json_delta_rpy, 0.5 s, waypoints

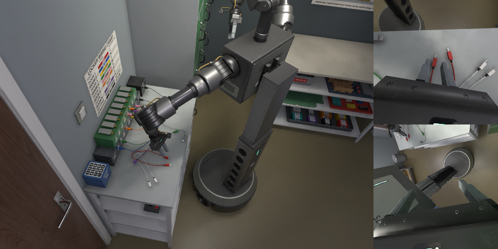R 317 -140 480, -34 44 -83, 59 -59 -55, 110. L 156 530 59, -40 -15 -91, -36 93 0, 26. Base. Camera -506 1051 1348, 44 -46 -77, -68 -73 5

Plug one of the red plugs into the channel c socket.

{"right": {"position": {"x": 0.1, "y": 0.0, "z": 0.0}}, "left": {"position": {"x": 1.2, "y": 0.7, "z": -41.3}}}
